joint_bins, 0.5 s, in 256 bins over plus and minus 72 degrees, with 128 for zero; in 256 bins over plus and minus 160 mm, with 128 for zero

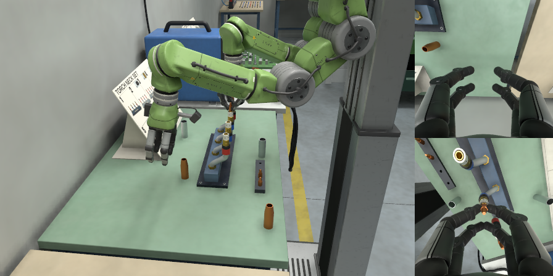R joints -26 -35 43 109 111 158 161, 307 -86 186, 0 0 -100, 92 -40 0, 6, tips 19 -10 146, 18 11 147, -18 5 145, -18 -5 145. L joints 17 -23 60 75 137 129 27, 470 306 199, 17 0 -99, 0 100 0, 34, tips 18 25 147, 18 -25 146, -18 -25 146, -18 25 146. Torso joints 846. Base. Camera 230 1089 652, 13 -88 -45, -99 -13 -3

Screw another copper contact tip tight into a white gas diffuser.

128 128 128 128 128 128 128 21 129 113 135 129 151 139 128 148 137 128 109 137 128 128 128 128 128 128 128 69 128 128 128 128 128 128 128 128 128 128 128 128 128 128 128 128
